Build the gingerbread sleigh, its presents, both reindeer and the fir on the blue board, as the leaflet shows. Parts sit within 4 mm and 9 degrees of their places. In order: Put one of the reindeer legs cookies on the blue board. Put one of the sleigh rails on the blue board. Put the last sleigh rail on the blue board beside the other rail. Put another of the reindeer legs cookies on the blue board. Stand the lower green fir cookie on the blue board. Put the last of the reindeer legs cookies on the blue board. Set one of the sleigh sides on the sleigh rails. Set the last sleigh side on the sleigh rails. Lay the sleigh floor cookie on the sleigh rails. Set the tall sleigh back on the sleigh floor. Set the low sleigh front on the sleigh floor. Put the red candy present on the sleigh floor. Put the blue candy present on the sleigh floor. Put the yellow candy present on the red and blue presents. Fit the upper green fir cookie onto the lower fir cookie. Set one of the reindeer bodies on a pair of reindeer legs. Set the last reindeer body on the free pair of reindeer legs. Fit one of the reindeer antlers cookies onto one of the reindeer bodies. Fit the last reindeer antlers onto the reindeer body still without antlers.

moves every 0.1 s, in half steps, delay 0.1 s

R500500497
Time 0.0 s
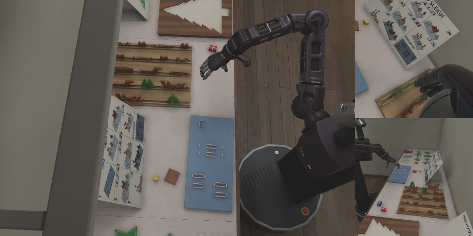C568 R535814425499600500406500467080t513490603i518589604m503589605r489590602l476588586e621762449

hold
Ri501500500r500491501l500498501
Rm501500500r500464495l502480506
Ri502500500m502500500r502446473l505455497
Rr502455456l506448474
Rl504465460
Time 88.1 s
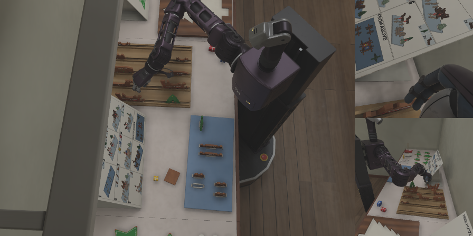C568 R457844426483598505423490437019t512523605i520555605m505556605r492534555l482533550e505789501

hold
hold
hold
hold
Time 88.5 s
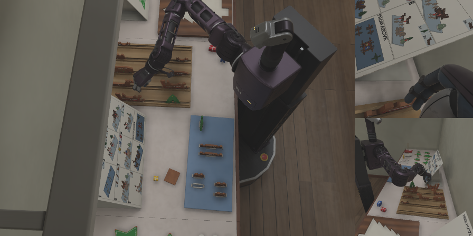C568 R457844426483598505423490437019t512523605i520555605m505556605r492534555l482533550e504788501

R487504521502490501500
R473508546504478501500e537506522
R464510569506468502500
R460510579507462504500
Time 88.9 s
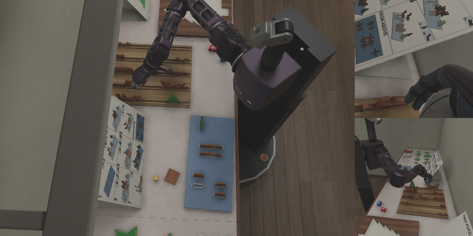C568 R454845430482598505428491431019t512523605i520555605m505556605r492534555l482533550e508789503

R456508584507460504500
R453508584509460505500
R452508585508460507500e506502502
R452508585506460505500e495516496
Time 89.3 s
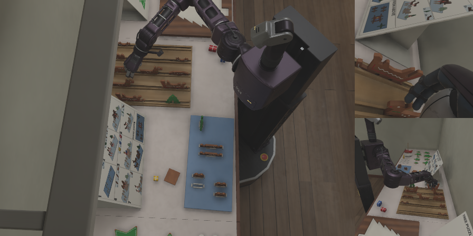C568 R445847448479598505449493414019t512523605i520555605m505556605r492534555l482533550e514787507

R455510585507458504500
R456512584507458504500
R456516581509460505500
R456518578506462505500
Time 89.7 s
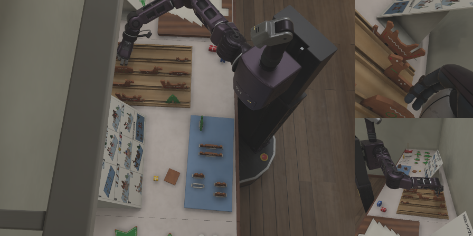C568 R436850466475597502476496403019t512523605i520555605m505556605r492534555l482533550e511789505

R467524559506470505500
R478528537505482504500
R491522516
hold
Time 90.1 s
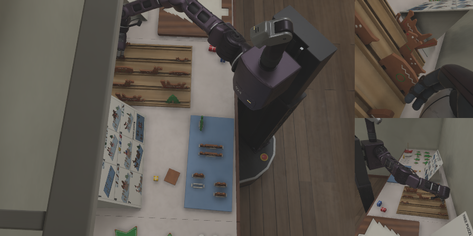C568 R428855479472596499497498400019t512523605i520555605m505556605r492534555l482533550e499786498

hold
hold
hold
hold
